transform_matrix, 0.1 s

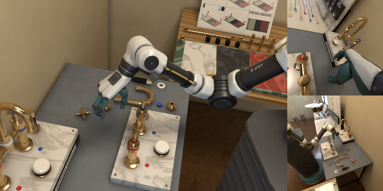R 512 -276 199, 0 0 -100, 87 50 0, 65, tips 15 10 125, 24 89 126, 6 91 126, -10 40 66, -22 39 59. Base. Camera 531 430 938, -12 -72 -69, -99 8 8
matrix: -0.502 0.865 -0.005 0.512 0.865 0.502 0.003 -0.276 0.005 -0.002 -1.000 0.199; gripper: 0.065; thumb: 0.015 0.010 0.125; index: 0.024 0.089 0.126; middle: 0.006 0.091 0.126; ring: -0.010 0.040 0.066; little: -0.022 0.039 0.059
base: 0.000 0.000 0.000

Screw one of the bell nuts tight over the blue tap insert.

matrix: -0.409 0.913 -0.005 0.525 0.913 0.409 0.005 -0.321 0.007 -0.003 -1.000 0.180; gripper: 0.067; thumb: 0.015 0.010 0.124; index: 0.024 0.088 0.125; middle: 0.006 0.087 0.125; ring: -0.010 0.040 0.067; little: -0.021 0.039 0.059
base: 0.000 0.000 -0.001
